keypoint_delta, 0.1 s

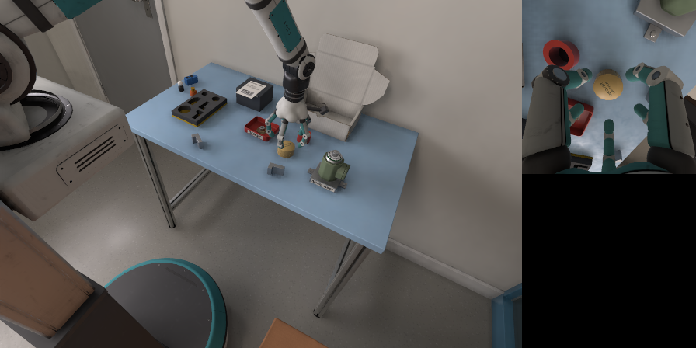R 121 591 717, 0 100 0, -89 0 -45, 89, tips 0 -53 147, 50 -17 147, 31 42 146, -31 42 146, -50 -16 146. Base. Camera 667, 4 74 67, 100 -5 0

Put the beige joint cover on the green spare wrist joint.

R500506500504500503496500499t500500500i500500500m500500500r500500500l500500500 B500500500
